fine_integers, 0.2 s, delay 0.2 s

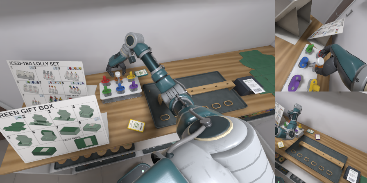R 588 -230 1071, 0 0 -100, 49 87 0, 46, tips 15 16 125, 23 77 125, 6 77 125, -10 40 66, -21 39 59. Base. Head -34 54. Camera 114 -46 1590, 48 -33 -82, -57 -82 0
58780,-22976,107100,7974,30368,-34,4582,1548,1634,12470,2347,7692,12536,614,7739,12532,-986,4014,6596,-2119,3903,5923,0,0,0,-6014,9503

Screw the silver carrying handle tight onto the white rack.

58819,-22910,107091,-3030,31257,3,4587,1554,1642,12471,2346,7696,12533,613,7744,12529,-989,4020,6555,-2144,3946,5883,-1,1,1,-6010,9502
